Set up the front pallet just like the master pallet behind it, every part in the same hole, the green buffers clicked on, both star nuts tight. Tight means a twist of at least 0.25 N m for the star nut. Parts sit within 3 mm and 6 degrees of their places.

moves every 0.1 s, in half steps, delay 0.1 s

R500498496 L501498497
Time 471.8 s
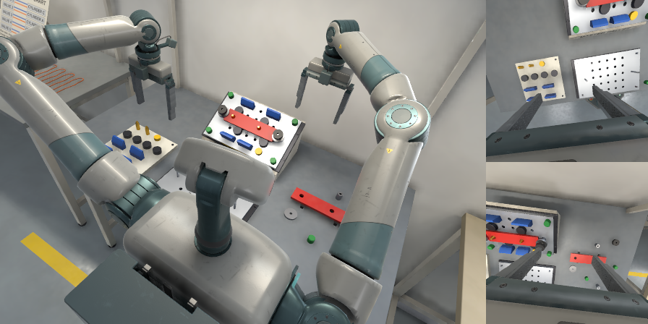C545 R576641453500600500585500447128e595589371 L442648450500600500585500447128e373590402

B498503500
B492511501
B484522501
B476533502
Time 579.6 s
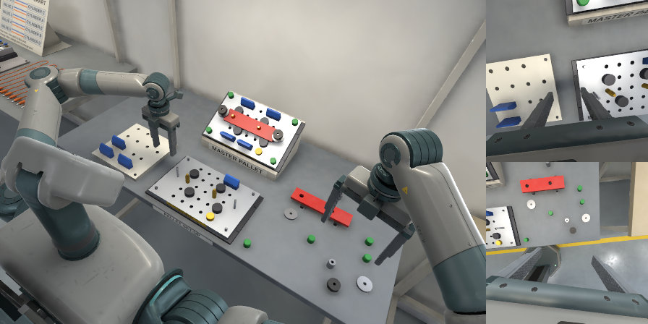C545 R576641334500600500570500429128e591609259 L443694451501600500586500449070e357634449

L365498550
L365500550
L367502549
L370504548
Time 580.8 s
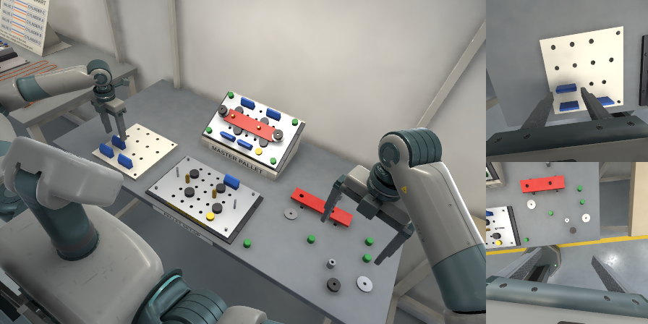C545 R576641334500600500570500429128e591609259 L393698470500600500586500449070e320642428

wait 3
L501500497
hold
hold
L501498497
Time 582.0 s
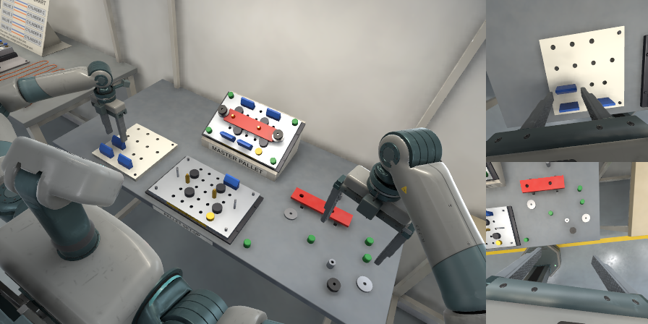C545 R576641334500600500570500429128e591609259 L394700470500600500586500449070e320642428

L497544499
L499536498
L499524498
L499510498
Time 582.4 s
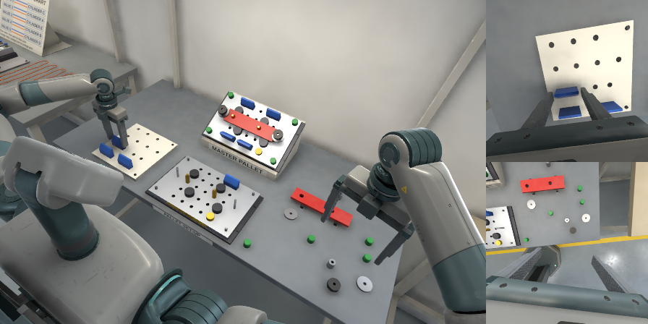C545 R576641334500600500570500429128e591609259 L394706470500600500586500449070e320643428

hold
hold
L499500498500500500460
L499500498500500500460
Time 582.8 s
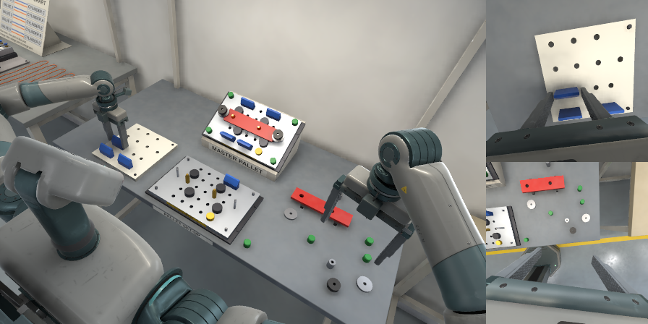C545 R576641334500600500570500429128e591609259 L393707470500600500586500449058e320643428

L499498498500500500460
L499498498500500500490
L499498498500500500490
L499498498500500500490
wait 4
L499476498
L503454497
L523428492
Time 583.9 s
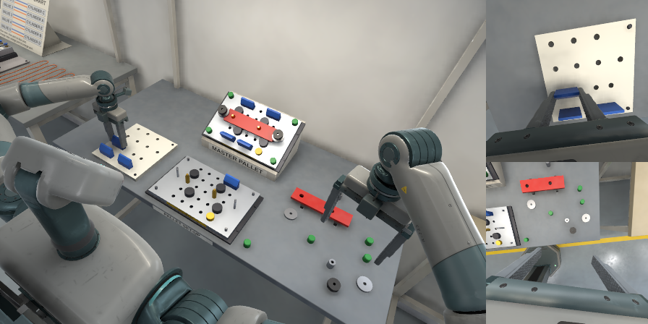C545 R576641334500600500570500429128e591609259 L393706470500600500586500449057e320643428

L547418484
L581430471
L610450463e577468556
L631474456
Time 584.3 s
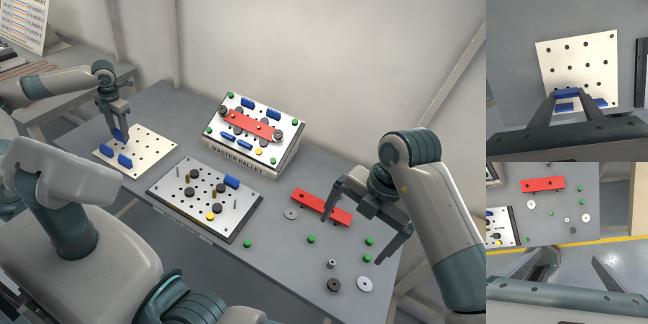C545 R576641334501600500570500429128e591609259 L402694468500600500586500449057e327639434

L639488453
L642496451
L642498451
L642500451e626480554
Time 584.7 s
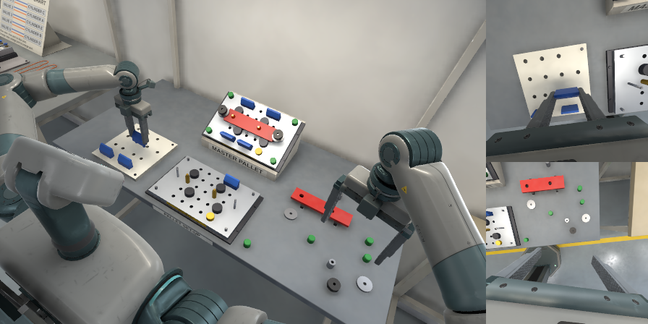C545 R576641334500600500570500429128e591609259 L424692460499600500586501449057e345635444

L642498451
L640498452
L642498451
L642500451
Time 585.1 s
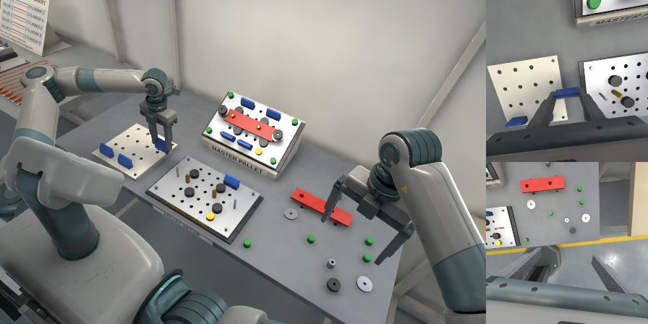C545 R576641334501600500570500429128e591609259 L448692453499600500586501449057e366632451

L640500452e644486520
L635504454
L625510457
L604522463
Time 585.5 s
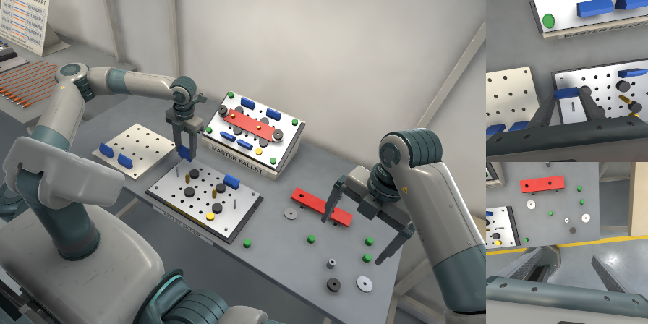C545 R576641334500600500570500429128e591609259 L471693445499600500586501449057e389630454

L579532472
L549536483
L523534492
L507522497
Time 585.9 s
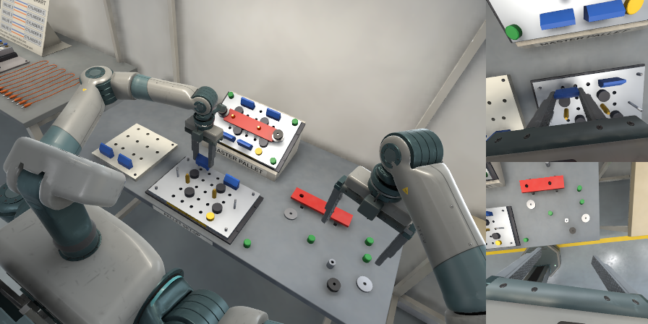C545 R576641334500600500570500429128e591609259 L484698441499600500586501449057e400633454

hold
hold
hold
hold
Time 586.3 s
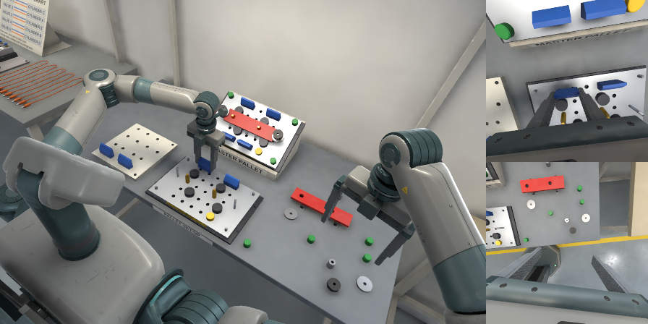C545 R576641334500600500570500429128e591609259 L484700441500600500586500449057e400634454

hold
L496498500
L494498501
hold
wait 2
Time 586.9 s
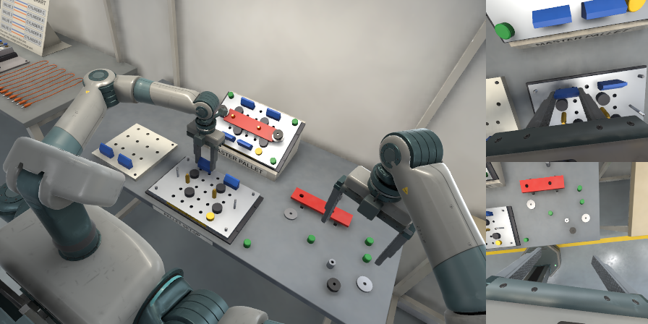C545 R576641334500600500570500429128e591609259 L484701441500600500586500449057e400634454

hold
L497500499
L497502499
L496504500
L496508500
L496510500
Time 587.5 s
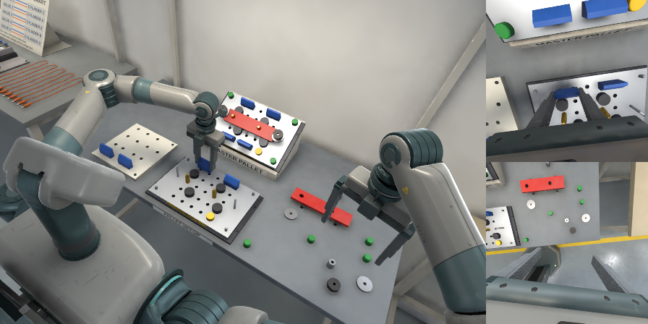C545 R576641334500600500570500429128e591609259 L484701441500600500586500449057e400635454

L497512499
L497512499
L497512499
L497512499
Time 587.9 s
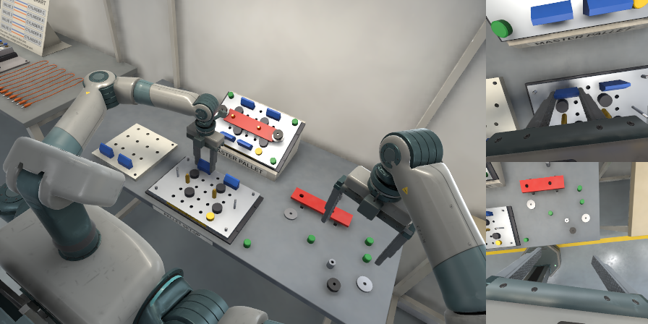C545 R576641334500600500570500429128e591609259 L484703441500600500586500449057e400636454

L497512499
hold
L497504499
hold
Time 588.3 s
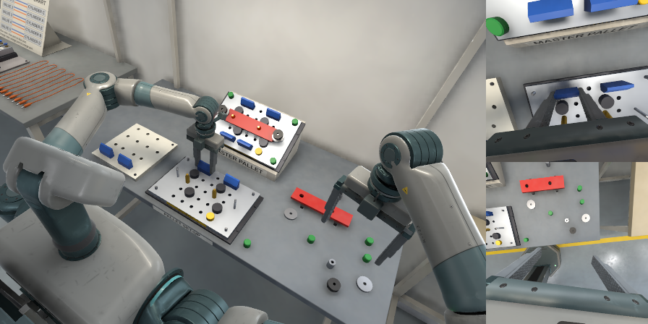C545 R576641334500600500570500429128e591609259 L484705441500600500586500449057e400637454

hold
L497502499500500500510
L496500502500500500509
hold
hold
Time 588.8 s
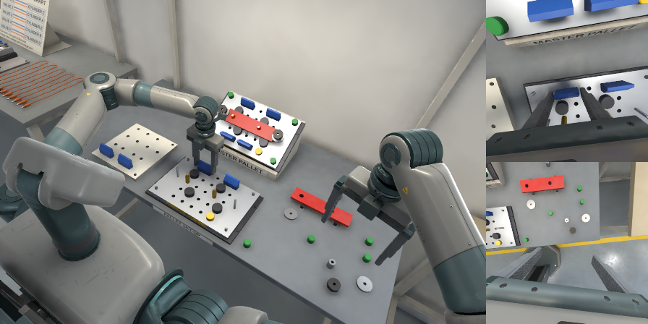C545 R576641334500600500570500429128e591609259 L484705441500600500586500449066e400637455

hold
hold
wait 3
L497478499
L496460502e501474497
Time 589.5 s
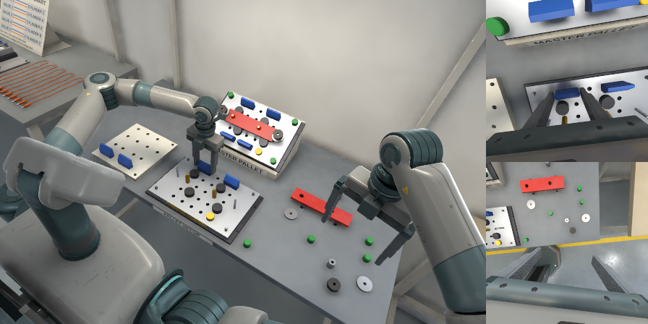C545 R576641334500600500570500429128e591609259 L484705441500600500586500449066e400637455

L490444511
L477444523
L454454550
L431466576
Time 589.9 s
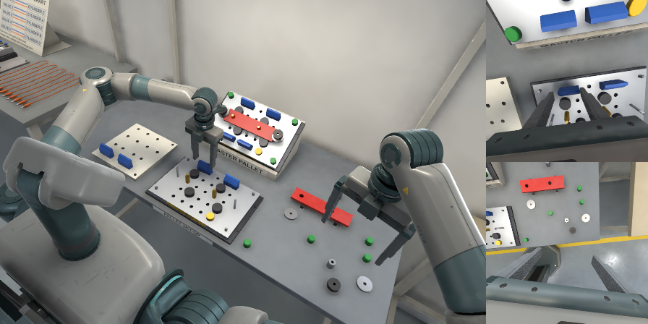C545 R576641334500600500570500429128e591609259 L481696445500600500586500449066e396632454

L413478595
L399488599500500500504e407504497
L386494589e398502492
L374496572
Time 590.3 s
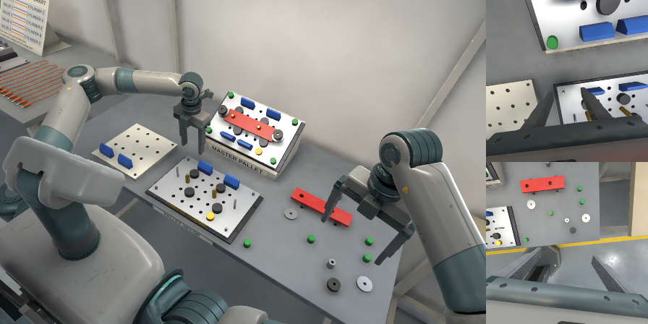C545 R576641334500600500570500429128e591609259 L466694460500600500586500449070e381632454

L364496544
L357498517
L357498486
L359498461
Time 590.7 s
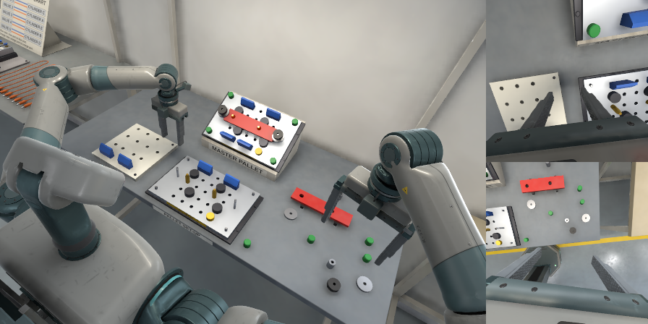C545 R576641334500600500570500429128e591609259 L447694466500600500586500449070e366633451

L367498440
L372500427e380508445
L380504424
L387506425
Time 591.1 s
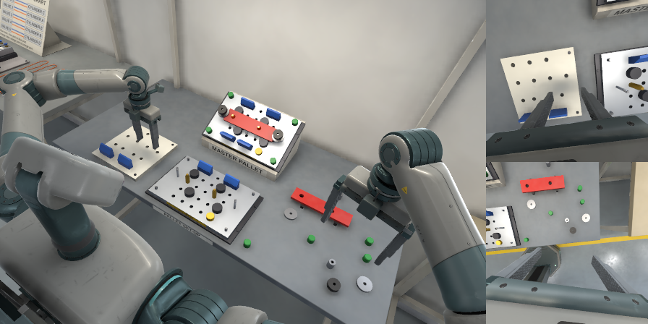C545 R576641334500600500570500429128e591609259 L425694457500600501586500449070e344636444

L403512433
L421516445
L448522461
L470522476
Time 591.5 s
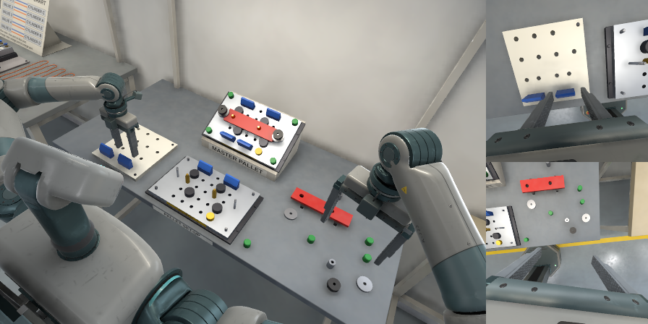C545 R576641334500600500570500429128e591609259 L409696446500600501586500449070e326639432

L486516489
hold
hold
hold
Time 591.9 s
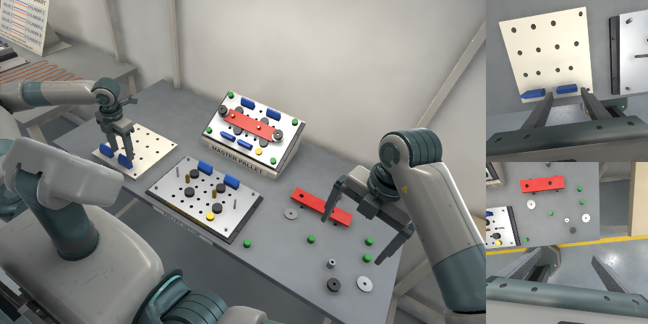C545 R576641334500600500570500429128e591609259 L407698445500600500586500449070e324640431

hold
hold
hold
L501498497
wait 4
L499516498
L499530498
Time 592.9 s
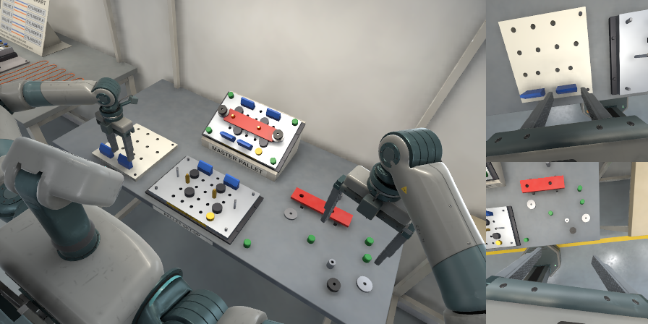C545 R576641334500600500570500429128e591609259 L408698445500600500586500449070e324640431

L498544496
L497544497
L497536499
L499524498
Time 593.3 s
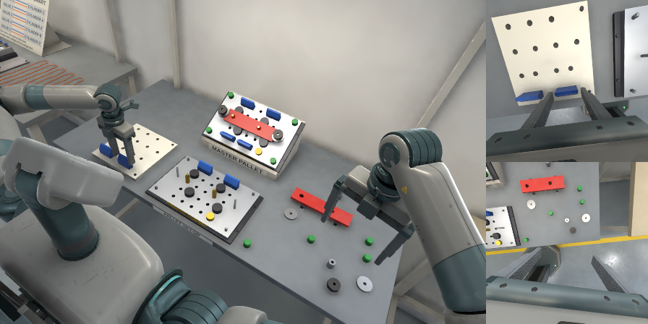C545 R576641334500600500570500429128e591609259 L407705445500600500586500449070e324642431

L499512498
hold
hold
L499500498500500500460
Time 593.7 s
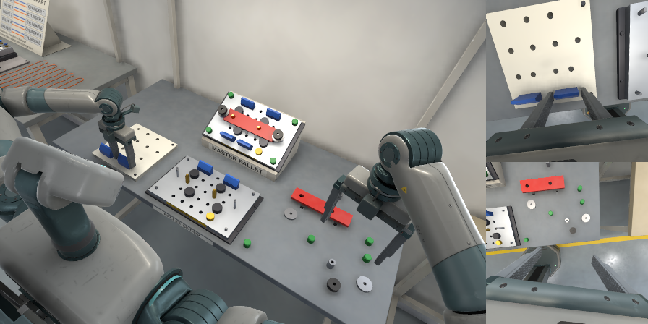C545 R576641334500600500570500429128e591609259 L407707445500600500586500449070e324643431

L499500498500500500460
L499500498500500500460
L499500498500500500490
L499500498500500500490
L499500498500500500490
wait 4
L499480498
L503458497500504500500
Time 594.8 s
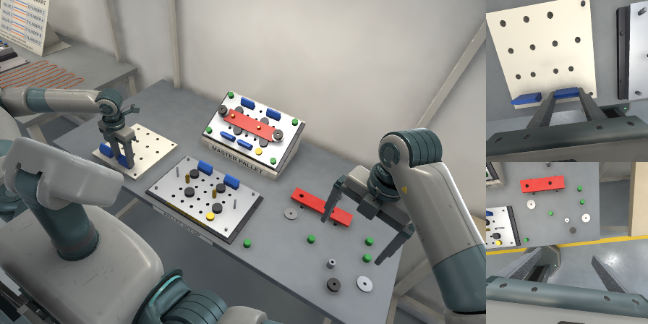C545 R576641334500600500570500429128e591609259 L407708444500600500586500449057e324643431

L517436488500516500500e516472513
L535428476500532500500
L559436459500556500500
L575452448500574500500
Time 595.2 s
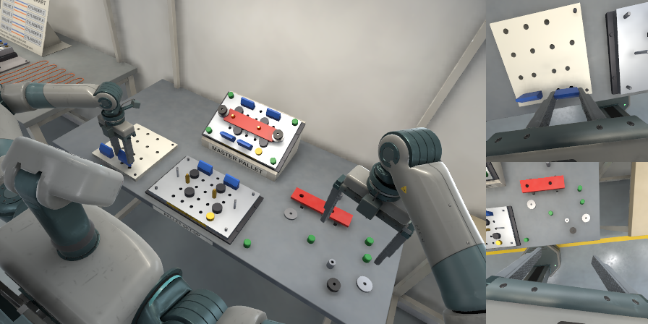C545 R576641334501600500570500429128e591609259 L410700443500600500582500443057e326640433

L583468444500588500500
L583480444500594500500
L577488447500596500500
L574494448497596499500e586486541
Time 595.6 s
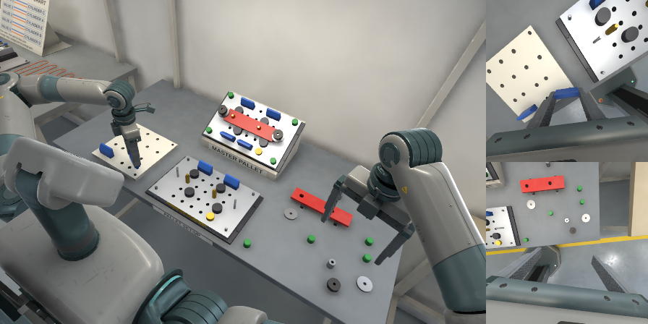C545 R576641334500600500570500429128e591609259 L422693435499600501549501413057e339635441

L570498450497598499500e584490538
L566498452497598499500e584490533
L565498454500598500500e586494532
L563498455500596500500e589496529
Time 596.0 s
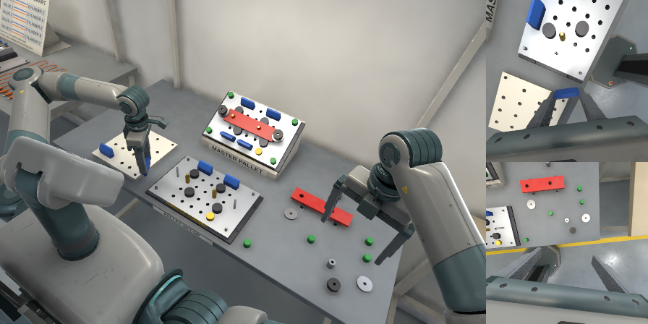C545 R576641334501600500570500429128e591609259 L434693427499600500495500400057e353633447

L564498457500596500500e590498526
L563500455499598498500e590502522
L563498455499598498500e591504519
L563498455499598498500e594504516
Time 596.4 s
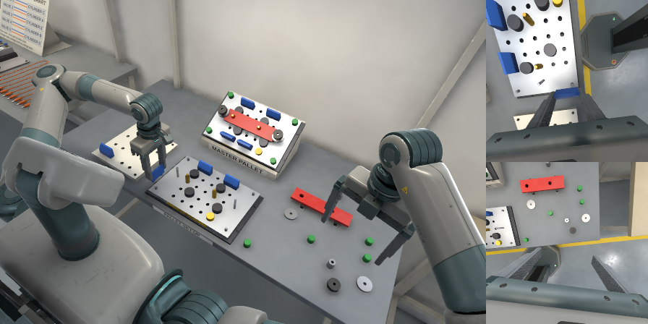C545 R576641334500600500570500429128e591609259 L446693419499600500438500421057e371633452

L565500454499596498500e593506514
L567500453499596498500e598506510
L569500453499598498500
L572500451500598500500
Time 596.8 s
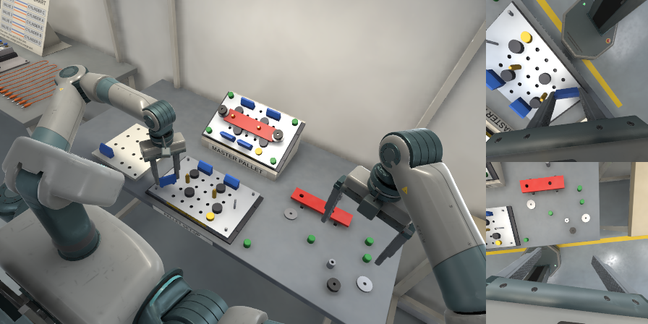C545 R576641334500600500570500429128e591609259 L456693413500600500409500459057e383633454

L574504448500596500500
L577506447500592500500
L574510448499582498500
L571514452499570498500
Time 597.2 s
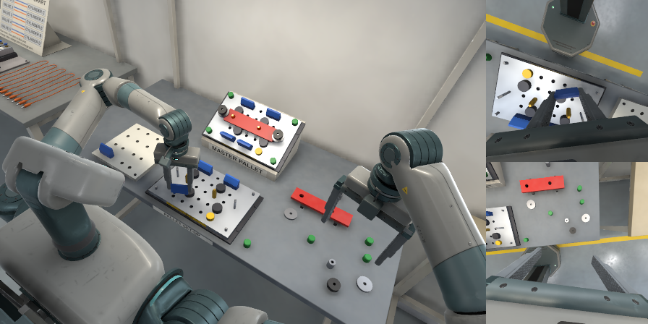C545 R576641334500600500570500429128e591609259 L468694405499600501401499512057e401635454

L558522457499556498500
L545528467499542498500
L528530479499526498500
L512528488499514498500
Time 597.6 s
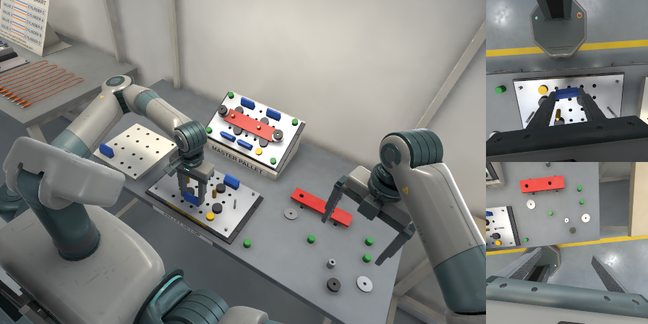C545 R576641334500600500570500429128e591609259 L480698397499600500412499548057e417639452

hold
L499508498500502500500
hold
hold
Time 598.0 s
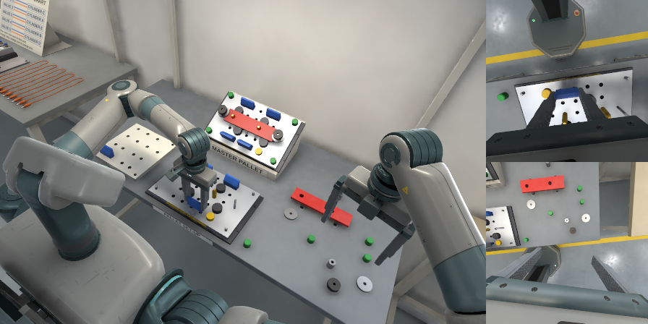C545 R576641334500600500570500429128e591609259 L481701396500600500414500552057e418641452

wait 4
L496498500
hold
hold
L496500500
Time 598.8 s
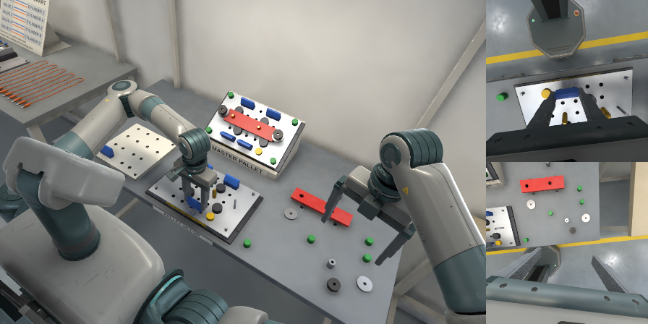C545 R576641334500600500570500429128e591609259 L481701396500600500414500552057e418641452

L494502501
L494506501
L496508502
L497510499
L497512499
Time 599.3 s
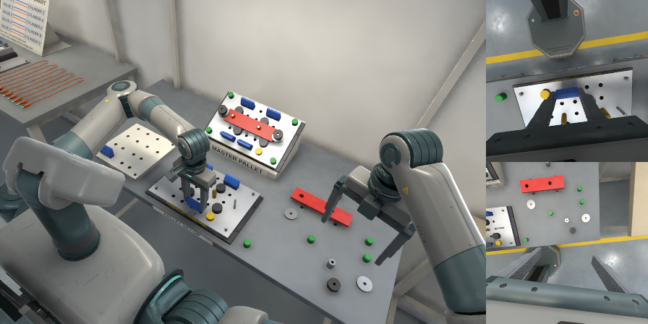C545 R576641334500600500570500429128e591609259 L480702397500600500414500552057e417642452

L497512499
L496514500
L496512500
L496512500
